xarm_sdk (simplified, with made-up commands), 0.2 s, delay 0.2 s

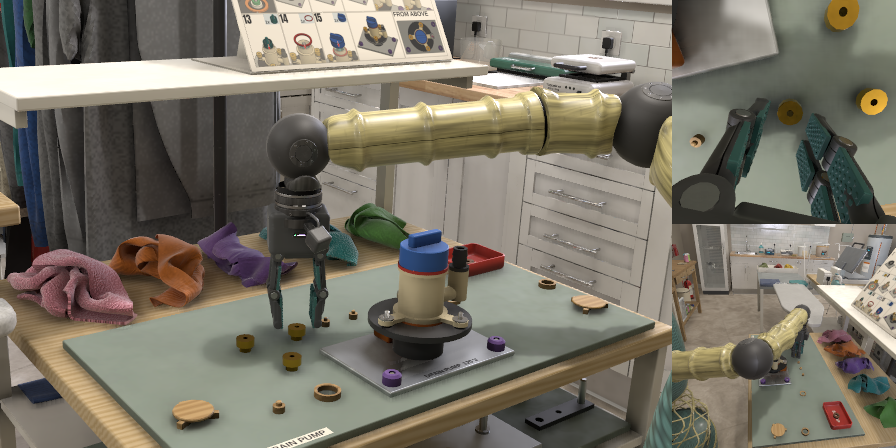R 771 -158 48, -1 0 -100, 64 77 -1, 40. Camera -42 660 533, 64 -71 -30, -73 -68 3
arm.set_servo_cartesian([770.8, -157.8, 47.9, -179.7, -0.2, 140.5])
arm.set_gripper_position(302)

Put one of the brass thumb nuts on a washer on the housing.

arm.set_servo_cartesian([770.4, -158.1, 36.1, -179.8, -0.1, 140.4])
